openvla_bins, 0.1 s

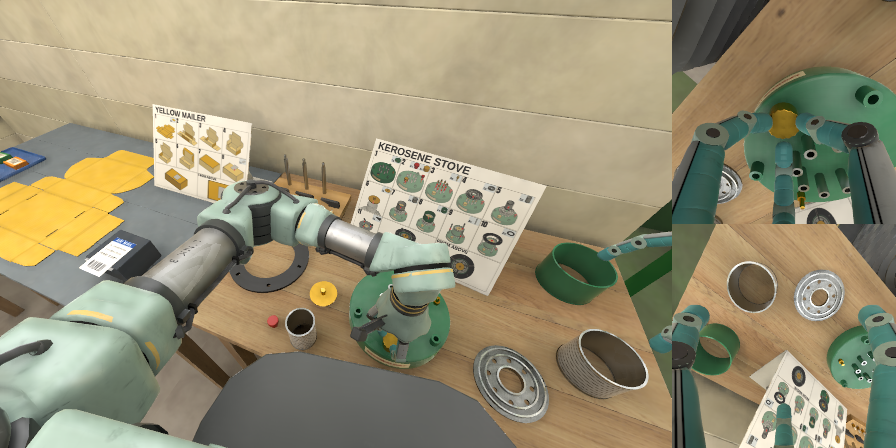R 461 104 376, 0 70 72, -98 -14 15, 142, tips 0 -82 147, 71 41 147, -71 41 147. L 115 226 539, -1 70 72, -84 -39 37, 26, tips 0 22 147, 18 -11 146, -18 -11 147. Base. Camera 641, 0 -69 -72

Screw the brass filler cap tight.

128 128 128 128 128 128 255 128 128 128 128 128 128 128 128 128 128 130 129 129 112 112 48 128 128 128 128 128 128 128 128 128 128 128 128
